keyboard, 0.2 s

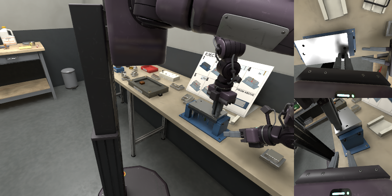R 347 444 482, -50 57 65, 87 28 41, 26. L 313 396 567, 1 100 0, 38 0 -92, 9. Base. Camera 510, 0 49 87, 100 -1 0

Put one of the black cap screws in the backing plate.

L> e18 x8
